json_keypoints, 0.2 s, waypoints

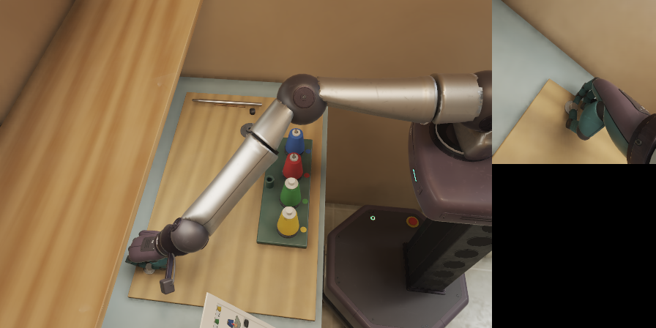R 744 285 810, 9 0 -100, 100 0 9, 3, tips 18 33 106, 18 59 107, 7 43 71, -10 40 63, -21 39 57. Base. Camera 420 578 1758, 11 -54 -83, -99 -13 -5
{"arm": {"points": [734.0, 285.4, 929.9, 732.9, 285.4, 809.4, 755.9, 285.4, 811.4], "thumb": [17.7, 33.3, 105.6], "index": [18.3, 59.2, 106.9], "middle": [6.5, 43.4, 70.8], "ring": [-10.1, 40.2, 62.7], "little": [-21.0, 39.0, 56.5]}, "base": [0.0, 0.0, 0.000]}

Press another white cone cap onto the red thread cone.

{"arm": {"points": [734.4, 285.5, 937.8, 734.9, 285.5, 817.3, 754.8, 285.5, 819.1], "thumb": [19.8, 47.9, 98.6], "index": [21.4, 45.0, 99.8], "middle": [6.5, 43.4, 67.7], "ring": [-10.1, 40.2, 60.5], "little": [-20.7, 40.1, 54.3]}, "base": [0.1, -0.1, 0.000]}
